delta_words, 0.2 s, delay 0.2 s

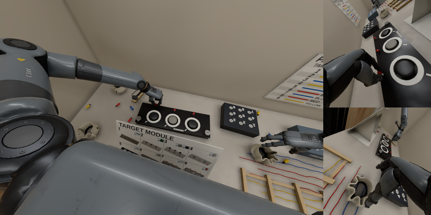R 549 531 118, 0 100 0, -93 0 37, 96, tips 17 -13 122, 29 102 125, 6 107 125, -13 40 67. L -33 583 404, 0 100 0, -100 0 2, 0, tips 16 -33 123, 24 -55 125, 6 -45 63, -14 -43 56. Base. Head 17 57. Camera 664, 0 84 54, 100 0 0

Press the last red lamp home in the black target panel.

R right 0t500500500i501504498m500500500r500500500 L down 4 open 1t504483494i498518492m500500500r500500500 B500500500
